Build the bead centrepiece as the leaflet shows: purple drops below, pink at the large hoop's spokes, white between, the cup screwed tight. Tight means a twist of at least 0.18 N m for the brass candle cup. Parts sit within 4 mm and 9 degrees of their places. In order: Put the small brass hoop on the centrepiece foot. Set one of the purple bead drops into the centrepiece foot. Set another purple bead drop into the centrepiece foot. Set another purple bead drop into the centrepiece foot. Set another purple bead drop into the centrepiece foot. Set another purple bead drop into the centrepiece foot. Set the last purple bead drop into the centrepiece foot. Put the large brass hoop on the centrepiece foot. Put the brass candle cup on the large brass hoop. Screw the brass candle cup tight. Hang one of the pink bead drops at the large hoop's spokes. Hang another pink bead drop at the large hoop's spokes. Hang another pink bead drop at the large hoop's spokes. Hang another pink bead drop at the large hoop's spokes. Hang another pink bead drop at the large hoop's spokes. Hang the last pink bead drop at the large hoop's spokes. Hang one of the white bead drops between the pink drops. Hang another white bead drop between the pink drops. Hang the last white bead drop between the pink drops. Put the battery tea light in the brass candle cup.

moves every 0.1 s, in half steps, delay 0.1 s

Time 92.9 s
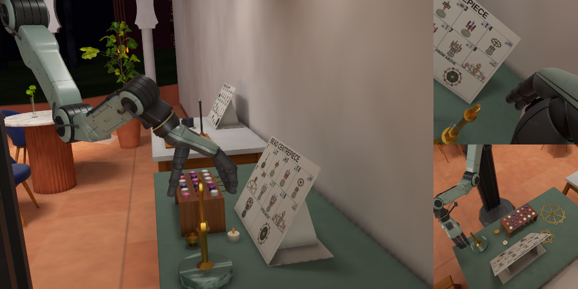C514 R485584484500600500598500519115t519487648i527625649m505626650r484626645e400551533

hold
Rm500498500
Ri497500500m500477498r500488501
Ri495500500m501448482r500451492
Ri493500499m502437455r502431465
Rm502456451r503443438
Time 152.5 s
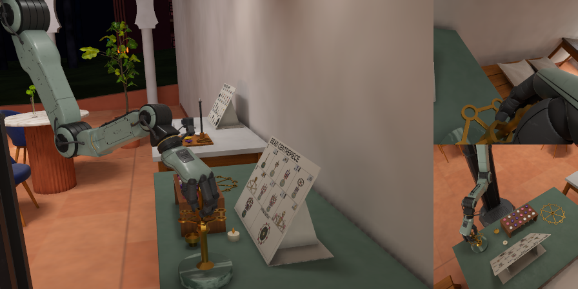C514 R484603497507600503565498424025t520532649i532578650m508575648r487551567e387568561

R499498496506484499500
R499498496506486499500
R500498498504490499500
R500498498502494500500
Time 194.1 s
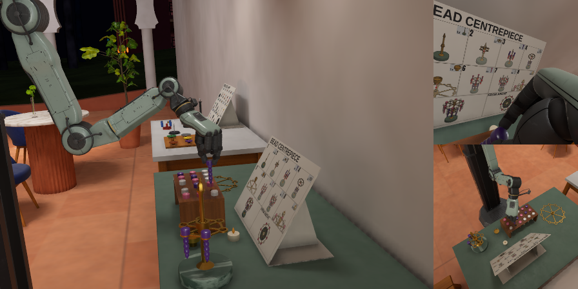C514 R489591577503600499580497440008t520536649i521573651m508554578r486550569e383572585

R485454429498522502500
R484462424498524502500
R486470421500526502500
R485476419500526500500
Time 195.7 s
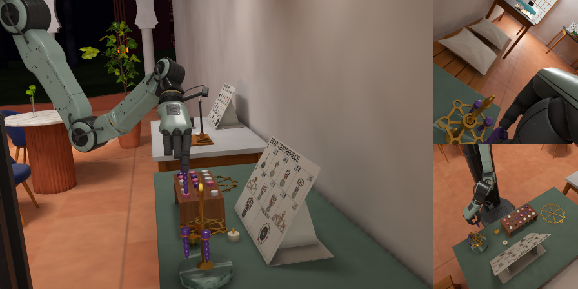C514 R474578509501600498510498401008t520536649i521573651m508554578r486550569e396565566

R491550469
R496554488
R500544500
R501528504
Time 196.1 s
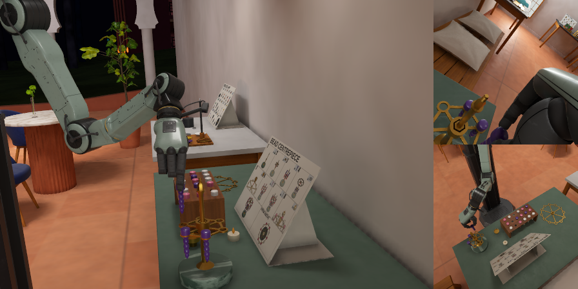C514 R471588501500600497506497400008t520536649i521573651m508554578r486550569e393567565

R501512504
hold
R500500500
hold
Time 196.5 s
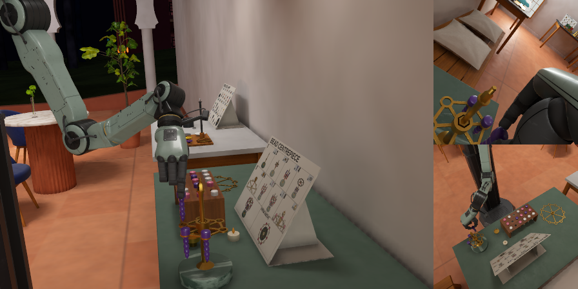C514 R472592502501600497506497400008t520536649i521573651m508554578r486550569e392567566

hold
R500502500
R502508498
R502516500
R500520500
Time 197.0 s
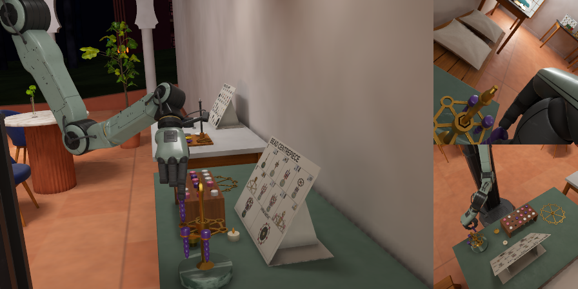C514 R472593501501600497506497400008t520536649i521573651m508554578r486550569e391567566

R500526500
R500532500500502500500
R500534500
R500536500
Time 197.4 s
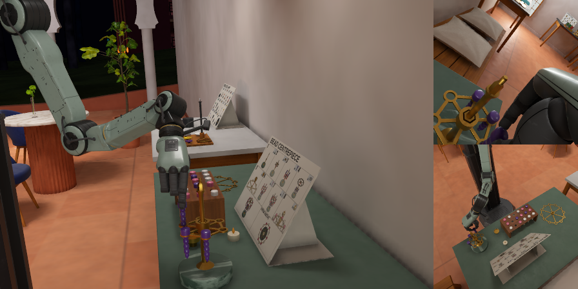C514 R472600501500600497505497400008t520536649i521573651m508554578r486550569e390568566

R498534500
R498534500
R498528500
R500524500
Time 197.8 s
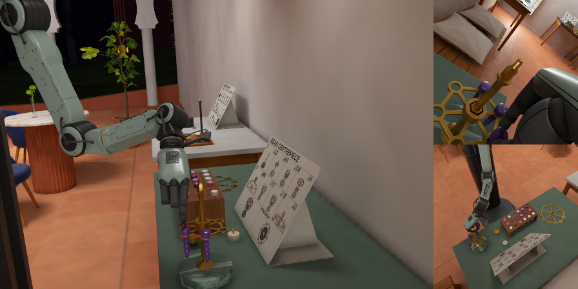C514 R472607501500600497505497400008t520536649i521573651m508554578r486550569e388569567

R500516500
R500510500
hold
R498502500
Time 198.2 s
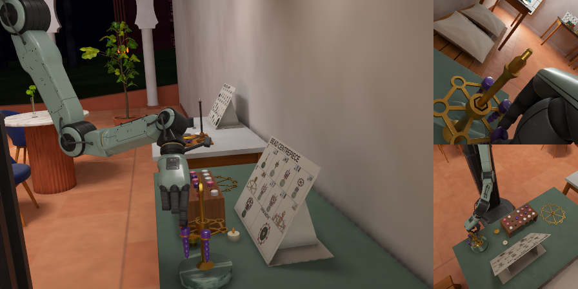C514 R472611501500600497505497400008t520536649i521573651m508554578r486550569e388569567

hold
hold
Rt501506499i501494499r500501500
Rt500502500i500498500r500501500
Rt500499500i500500499r500499500
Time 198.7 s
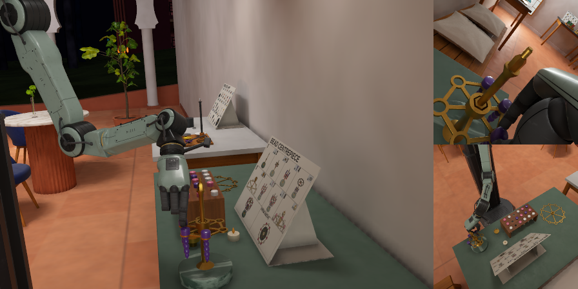C514 R472611501501600497505497400008t520536649i521573651m508554578r486550569e387569567

Ri500501500r500499500
Rt500499500i500501500
Ri500501500
Rt500497500i499503500
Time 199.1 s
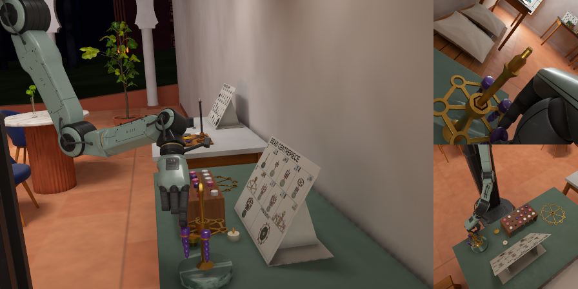C514 R472611501501600497505497400011t519534649i521575651m508554577r486550569e387569567

Rt500494499i499507499m500500502r500499503
Rt500493499i499509499m500501505r500499506
Rt500496500m500499508r500499507
Rt500499500m500500505r500500506
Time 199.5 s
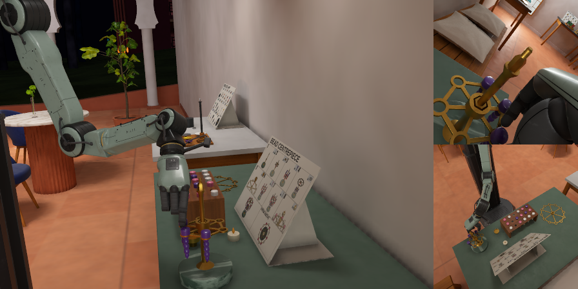C514 R471611501501600497505497400019t519529649i520581650m508554580r487549572e387569567

Rt500501500r500500504
Ri500499500m500500503
Ri500499500r500500502
hold
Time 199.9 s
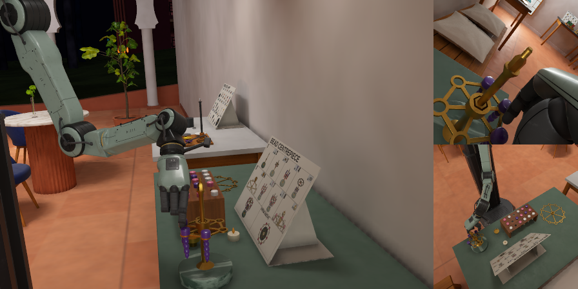C514 R471611501501600497505497400021t519528649i520584650m508554585r487549579e387569567

Rm499500502
hold
R500498500
R500490498m500499501
R500480498
R500464498m500500501
